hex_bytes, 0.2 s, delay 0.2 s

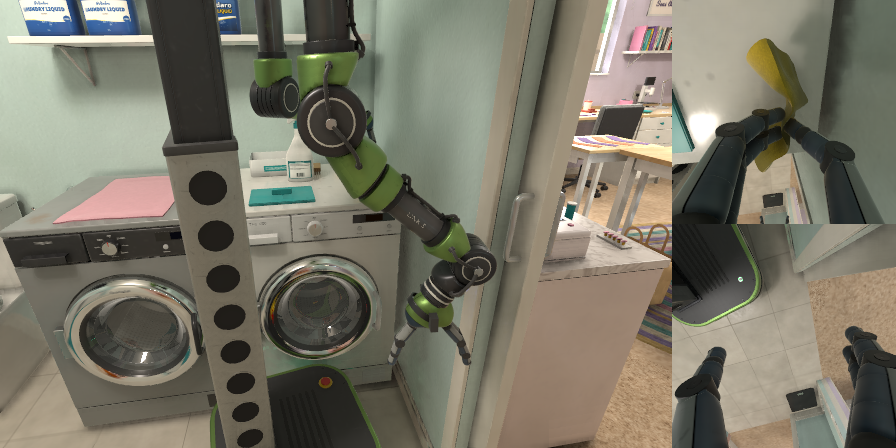R 180 551 564, 8 100 0, 100 -8 -2, 126, tips 0 -75 146, 12 74 147, -12 74 147. L 95 301 1294, 12 99 4, 99 -12 5, 0, tips 0 7 146, 12 -7 148, -12 -6 147. Base. Camera 1282, -1 41 91, 100 2 0

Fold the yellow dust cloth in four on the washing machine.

80080080080080080000080080080080080080080080080080682780C81C809806FFF800800800800800800800800800800800800
